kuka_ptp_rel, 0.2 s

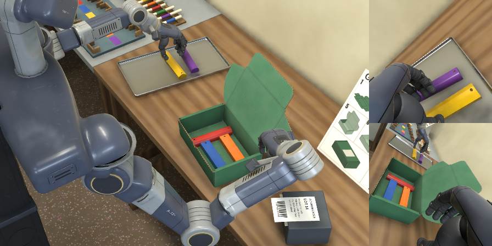R joints 29 42 -1 86 62 -116 -62, 492 -247 184, 10 24 -97, 36 90 26, 39, tips 15 20 124, 21 74 125, 4 74 126, -13 75 122, -27 77 110. L joints 62 60 -73 68 60 -54 -8, 605 396 61, 4 0 -100, -99 12 -4, 38, tips 15 -20 124, 21 -73 125, 4 -74 125, -13 -74 121, -27 -75 109. Torso joints 595. Base. Camera -173 -942 1259, 37 61 -70, 84 -54 -3

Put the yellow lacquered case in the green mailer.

R: GRIP(39.4)
L: PTP_REL {A1 -0.18, A2 -0.85, A3 -0.10, A4 -1.05, A5 -0.16, A6 1.02, A7 -0.94}
L: GRIP(38.1)
